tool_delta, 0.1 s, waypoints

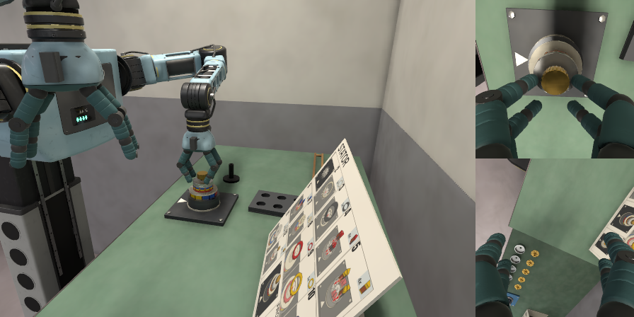R -210 131 384, 0 100 0, 97 0 24, 112, tips 19 -66 131, 19 66 131, -19 66 131, -19 -66 131. L -103 343 776, 0 100 0, 98 0 -21, 38, tips 19 27 131, 19 -27 131, -19 -24 131, -19 24 131. Base. Camera 451, 0 35 94, 100 0 0

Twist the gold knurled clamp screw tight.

R500501500500500499500t500500500i500500500m500500500r500500500 L510516500500500372499t500500500i500500500m500499500r500501500 B500500500
